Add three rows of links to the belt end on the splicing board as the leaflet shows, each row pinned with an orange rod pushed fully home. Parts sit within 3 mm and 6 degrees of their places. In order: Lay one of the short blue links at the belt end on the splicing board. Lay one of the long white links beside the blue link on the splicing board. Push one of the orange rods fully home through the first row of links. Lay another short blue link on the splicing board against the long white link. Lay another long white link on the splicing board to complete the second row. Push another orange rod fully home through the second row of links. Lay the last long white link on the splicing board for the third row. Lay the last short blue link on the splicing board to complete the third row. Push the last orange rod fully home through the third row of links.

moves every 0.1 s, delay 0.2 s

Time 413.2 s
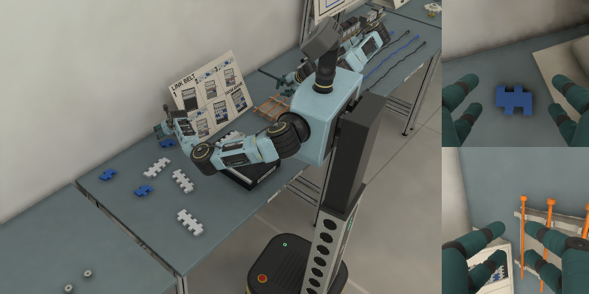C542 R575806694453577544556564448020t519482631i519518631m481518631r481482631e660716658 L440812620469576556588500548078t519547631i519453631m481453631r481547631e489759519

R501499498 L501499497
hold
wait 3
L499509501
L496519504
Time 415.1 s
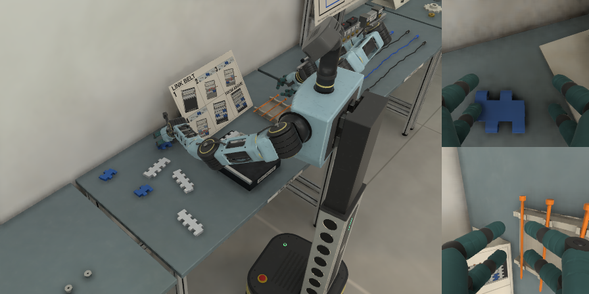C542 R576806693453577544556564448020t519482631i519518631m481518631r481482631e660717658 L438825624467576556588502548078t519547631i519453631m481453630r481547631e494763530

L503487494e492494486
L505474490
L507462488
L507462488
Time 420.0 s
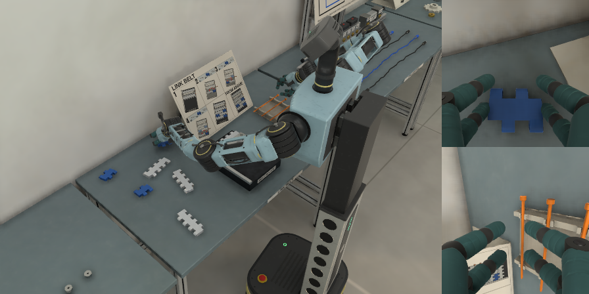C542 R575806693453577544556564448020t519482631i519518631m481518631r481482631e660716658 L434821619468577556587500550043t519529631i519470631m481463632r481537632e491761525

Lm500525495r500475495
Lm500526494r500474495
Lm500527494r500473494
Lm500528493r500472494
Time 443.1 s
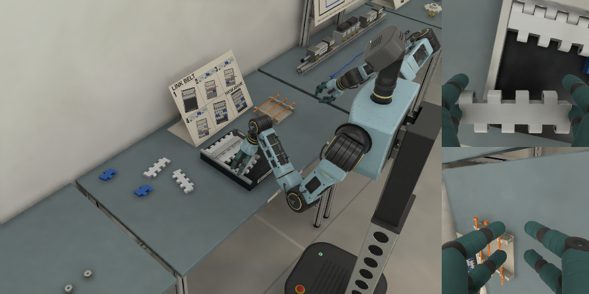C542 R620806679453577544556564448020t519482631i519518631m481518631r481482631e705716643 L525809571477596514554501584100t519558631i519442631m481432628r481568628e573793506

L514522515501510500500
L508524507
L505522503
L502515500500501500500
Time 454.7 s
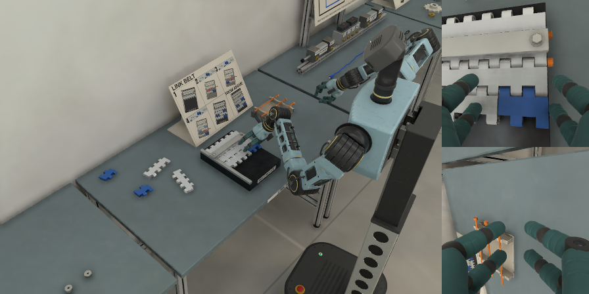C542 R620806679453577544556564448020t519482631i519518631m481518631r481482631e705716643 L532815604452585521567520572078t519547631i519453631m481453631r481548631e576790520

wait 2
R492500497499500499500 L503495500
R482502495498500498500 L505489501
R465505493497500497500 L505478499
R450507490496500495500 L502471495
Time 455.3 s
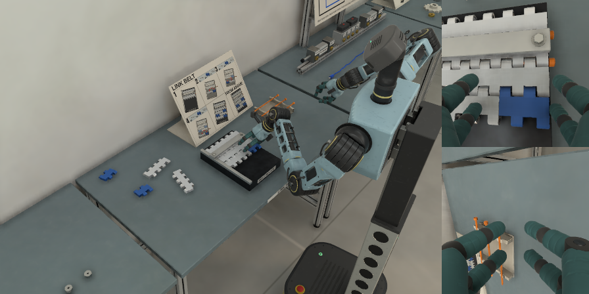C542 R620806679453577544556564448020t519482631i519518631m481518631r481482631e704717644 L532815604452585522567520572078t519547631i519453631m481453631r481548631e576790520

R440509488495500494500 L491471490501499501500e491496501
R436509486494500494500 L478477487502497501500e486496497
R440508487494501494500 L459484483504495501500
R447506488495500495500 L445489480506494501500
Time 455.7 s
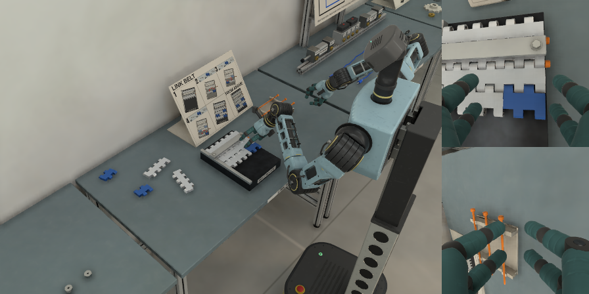C542 R606809677457581540559559445020t519482631i519518631m481518631r481482631e697727651 L532807603452585522567520572078t519547631i519453631m481453631r481548631e575789521

R460505490496500496500 L434493477507493501500
R472503492 L430495476508492501500
R484501495 L428497475508492501500
L428498475508492501500
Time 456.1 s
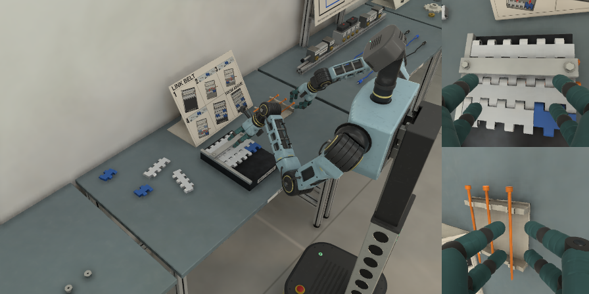C542 R589812673462586535562552441020t519482631i519518631m481518631r481482631e683742656 L517803598450583524562516576078t519547631i519453631m481453631r481548631e569788519

R498499498500500500500 L427501475508492501500e474489491
L427505475508492502500e473487492
L428510475508492502500
L430514476508492502500
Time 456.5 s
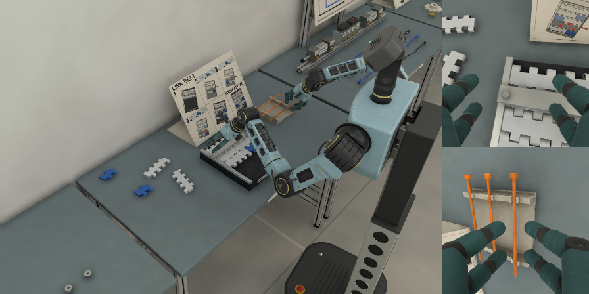C542 R585812672463586534563550441020t519482631i519518631m481518631r481482631e679745657 L494803591447581526556510583078t519547631i519453631m481453631r481548631e562786516

L437517478507493502500
L446518481506494501500
L460517485504495501500
L472513489503497501500
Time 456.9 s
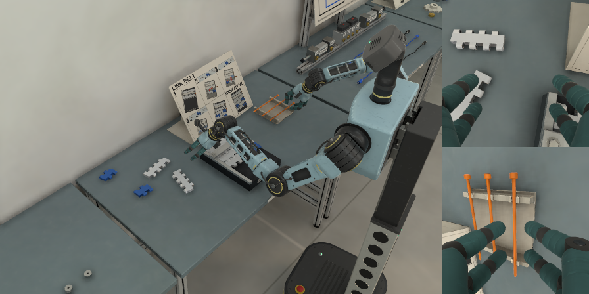C542 R585812672463586534563550441020t519482631i519518631m481518631r481482631e679745657 L472807584444578527548504588078t519547631i519453631m481453631r481548631e554781514

L485508493502498501500
L493504496
hold
hold
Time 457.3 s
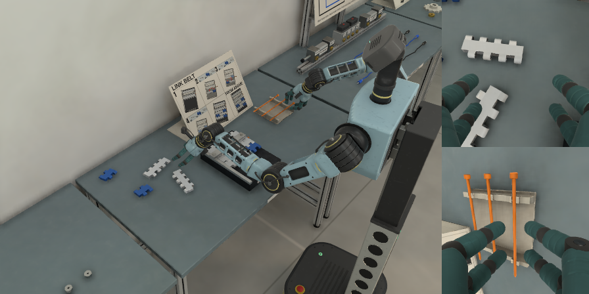C542 R585812672463586534563550441020t519482631i519518631m481518631r481482631e679744657 L461811580443577528544500590078t519547631i519453631m481453631r481548631e551778515

hold
R495508501
R490516504
R486526508
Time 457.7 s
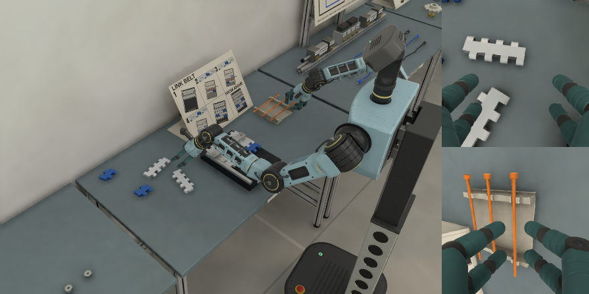C542 R585812672463586534563550441020t519482631i519518631m481518631r481482631e679744657 L460812580442577528544500590078t519547631i519453631m481453631r481548631e550777515

R484531510
R486529509
R490523507
R494514503
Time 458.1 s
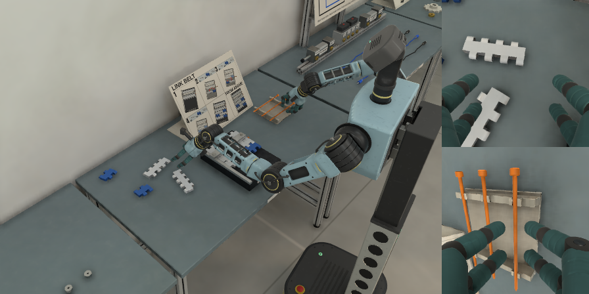C542 R580820675463587534563550441020t519482631i519518631m481518631r481482631e675749657 L460812580442577528544500590078t519547631i519453631m481453631r481548631e550777515

hold
hold
hold
hold
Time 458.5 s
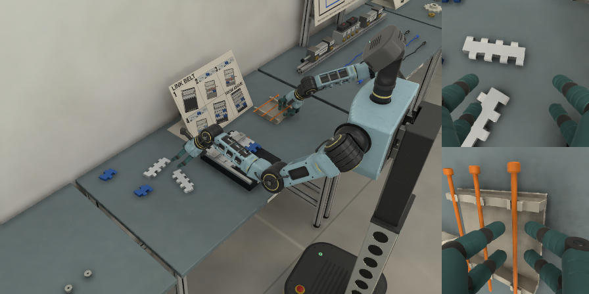C542 R578825676463587534563550441020t519482631i519518631m481518631r481482631e671753656 L460812580442577528544500590078t519547631i519453631m481453631r481548631e551777515

Rt500505500i500495500m500495500r500505500
hold
Rt500505500i500494500m500494500r500505500
Rt500505500i500495500m500495500r500505500
Rt500503499i500496499m500496499r500504499
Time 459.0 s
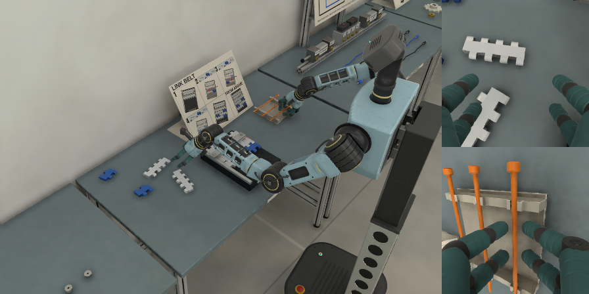C542 R578825676463586534563550441012t519486631i519514631m481514631r481485631e671753656 L460812580442577528544500590078t519547631i519453631m481453631r481548631e550777515

Rt500506498i500491497m500491497r500509497
Rt500502499i500497499m500497499r500502499
Rt500504499i500494498m500494498r500506498
Rt500504498i500494497m500493497r500506497
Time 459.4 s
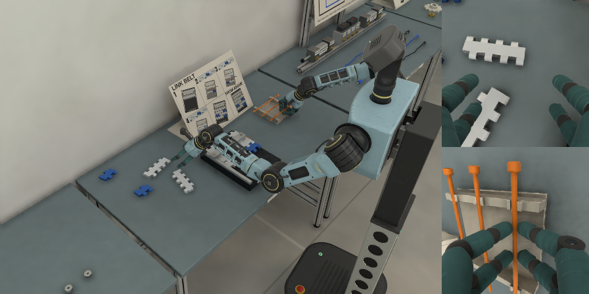C542 R578825676463586534563550441002t519490630i519509630m481509630r481490630e671753656 L460812580442577528544500590078t519547631i519453631m481453631r481548631e550777515

R501496499i500493497
R501492500
R500487500t500504499r500506498
R500484499
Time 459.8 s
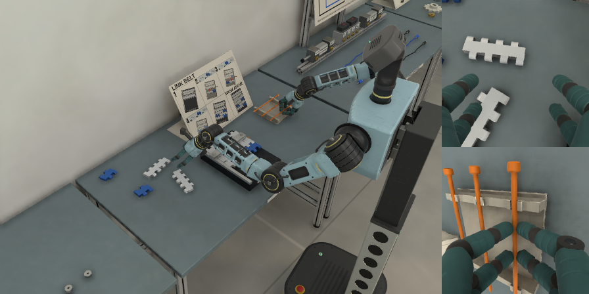C542 R578825676463586534563550441001t519491630i519508630m481508630r481491630e671753656 L460812580442577528544500590078t519547631i519453631m481453631r481548631e550777515

R500484498
R500486498
R501490499
hold
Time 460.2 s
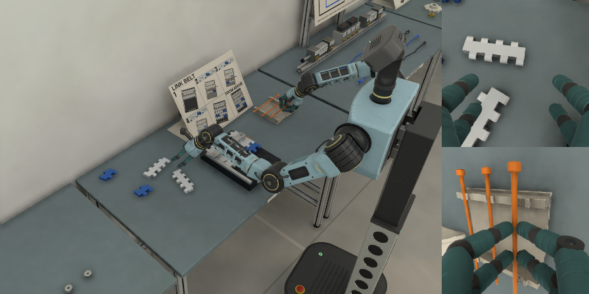C542 R578820677463586534563550441001t519491630i519508630m481508630r481490630e672751657 L460812580442577528544500590078t519547631i519453631m481453631r481548631e550777515

hold
hold
R500499499
hold
R500498498
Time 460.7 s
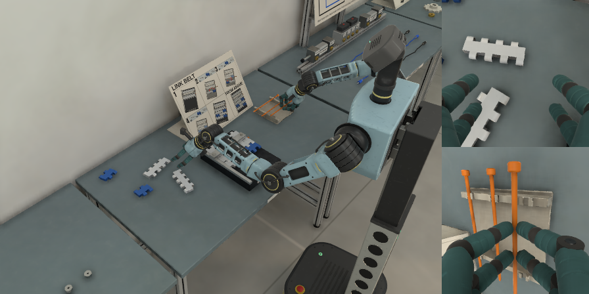C542 R578819677463586534563550441001t519491630i519508630m481508630r481490630e673750657 L460812580442577528544500590078t519547631i519453631m481453631r481548631e550777515

R498494493
R496489486
R491482472500500499500
R486479459e484503502
R481482447499500498500
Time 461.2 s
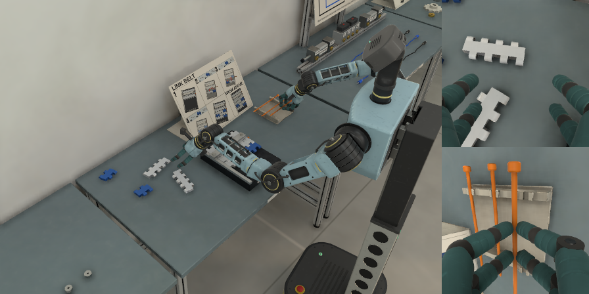C542 R578817675463586534563550441001t519491630i519508630m481508630r481490630e672750657 L460812580442577528544500590078t519547631i519453631m481453631r481548631e550777515

R479489440
R479500439499500498500
R479509441
R481517448499500499500
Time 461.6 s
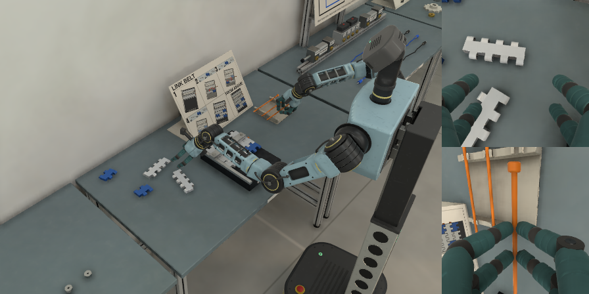C542 R572812659465587534564549440001t519491630i519508630m481508630r481490630e667752657 L460812580442577528544500590078t519547631i519453631m481453631r481548631e550778515

R482521456
R480519463
R478514467
R480508474
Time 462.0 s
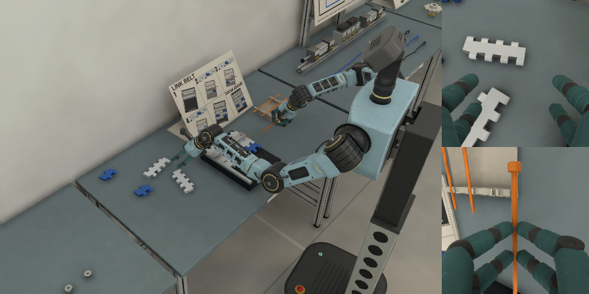C542 R566817643466588533564548440001t519491630i519508630m481508630r481490630e656760654 L460812580442577528544500590078t519547631i519453631m481453631r481548631e550778515

R485504480
R491501488
hold
hold
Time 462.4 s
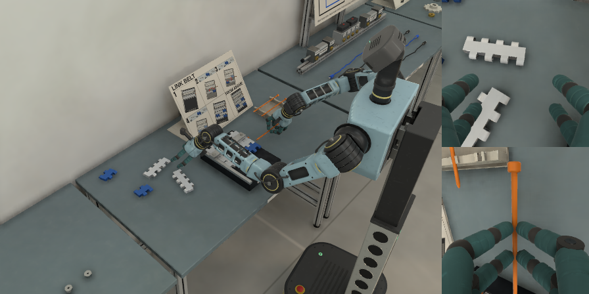C542 R559820635466588533564547440001t519491630i519508630m481508630r481490630e647765650 L460812580442577528544500590078t519547631i519453631m481453631r481548631e550778515

hold
hold
R498500496
R496500493499500500500
R493500490
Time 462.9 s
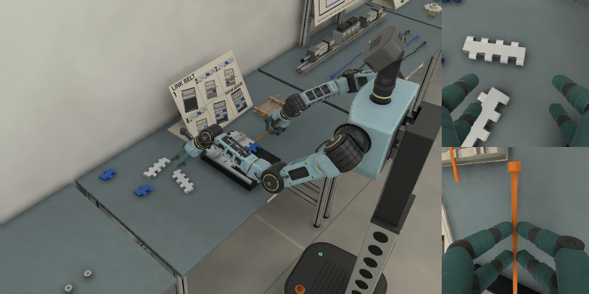C542 R559820634466588533564547440001t519491630i519508630m481508630r481490630e646766650 L460812580442577528544500590078t519547631i519453631m481453631r481548631e550778515

R492499489
R489499486
R486499483
R482499479
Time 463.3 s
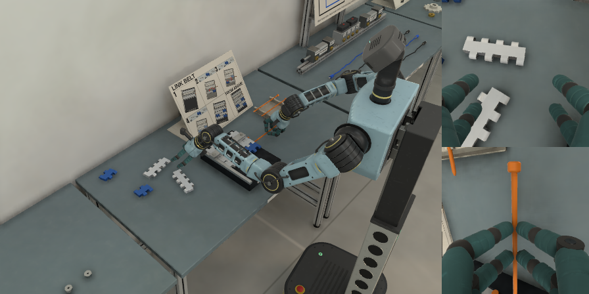C542 R557820632466588532564547440001t519491630i519508630m481508630r481490630e644767648 L460812580442577528544500590078t519547631i519453631m481453631r481548631e550778515

R479499477
R477499475
R478500475
R481500477
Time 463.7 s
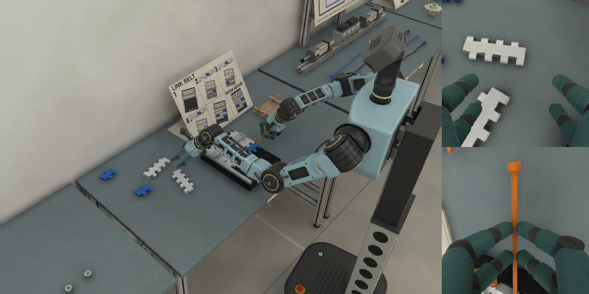C542 R551820626466588532564547439001t519491630i519508630m481508630r481490630e637768645 L460812580442577528544500590078t519547631i519453631m481453631r481548631e550778515

R485499482
R491499488
hold
hold
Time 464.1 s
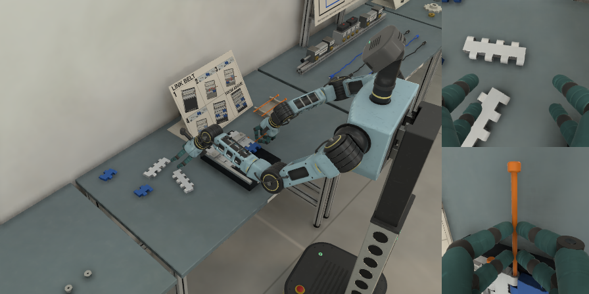C542 R545821619466588532564547440001t519491630i519508630m481508630r481491630e630770640 L460812580442577528544500590078t519547631i519453631m481453631r481548631e550778515

hold
Ri500495498m500495498
hold
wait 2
R501499500
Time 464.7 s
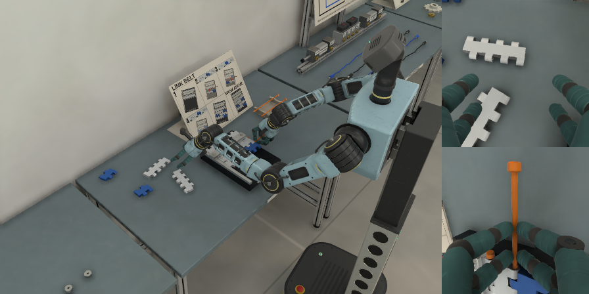C542 R543820617466588532564547440001t519491630i519508630m481508630r481490630e628770639 L460812580442577528544500590078t519547631i519453631m481453631r481548631e551778515

R501499501
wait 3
Ri500496498m500496498r500505498
Rt500501499i500499499m500499499r500502499
Rt500499500i500501500m500501500r500499500
Rt500496500i500503500m500503500r500496500
Rt500495500i500505500m500505500r500494500
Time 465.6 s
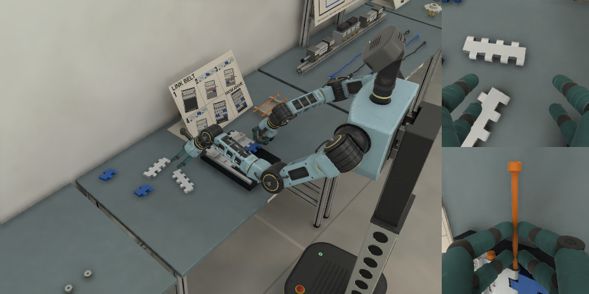C542 R543820618466588532564547440002t519491630i519509630m481509630r481491630e628770639 L460812580442577528544500590078t519547631i519453631m481453631r481548631e550778515

Rt500493500i500508500m500508500r500492500
Rr500495501
Rt500496501
R502500500
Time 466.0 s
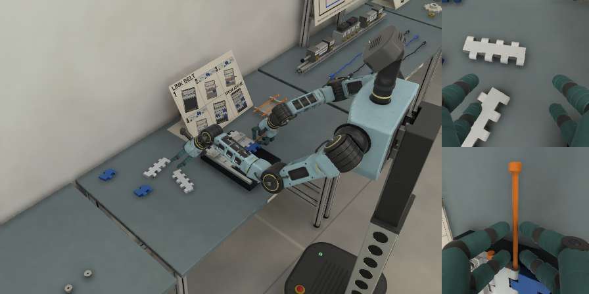C542 R543820618466588532564547440012t519486630i519514630m481513630r481485630e628770639 L460812580442577528544500590078t519547631i519453631m481453631r481548631e550778515

R506499504r500499500e503496505
R512499510
R521498519
R530498527
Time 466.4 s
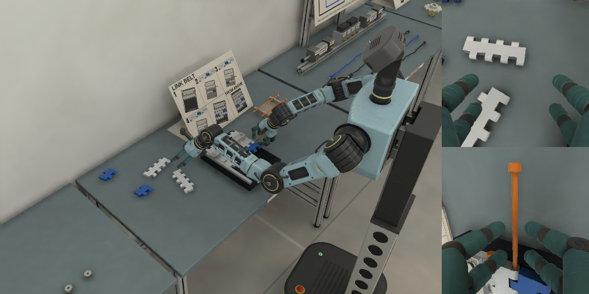C542 R544820618466588532564547440020t519482631i519518631m481518631r481482631e629770639 L460812580442577528544500590078t519547631i519453631m481453631r481548631e550778515

R536498534
R538498538
R536499536
R531500531
